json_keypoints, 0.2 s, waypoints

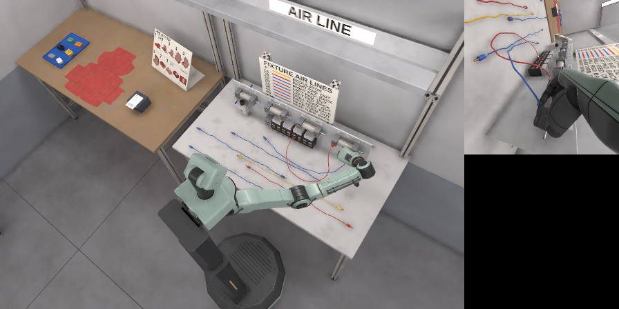R 790 -165 192, 63 12 -77, -18 98 0, 1, tips 22 41 129, 24 68 131, 8 54 76, -14 51 68. Base. Camera -129 -599 1925, 24 46 -86, 73 -67 -15
{"arm": {"points": [714.1, -179.0, 284.3, 791.7, -175.2, 192.3, 787.9, -154.7, 192.3], "thumb": [21.8, 40.9, 129.1], "index": [24.4, 68.0, 131.2], "middle": [7.9, 53.7, 75.6], "ring": [-14.0, 51.3, 67.5]}, "base": [0.0, 0.0, 0.000]}

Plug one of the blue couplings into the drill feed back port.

{"arm": {"points": [718.8, -177.9, 284.7, 795.3, -174.3, 191.8, 791.8, -154.6, 191.8], "thumb": [22.6, 47.4, 126.1], "index": [25.4, 62.4, 128.2], "middle": [7.8, 53.8, 75.5], "ring": [-14.1, 51.4, 67.5]}, "base": [0.0, 0.0, 0.001]}
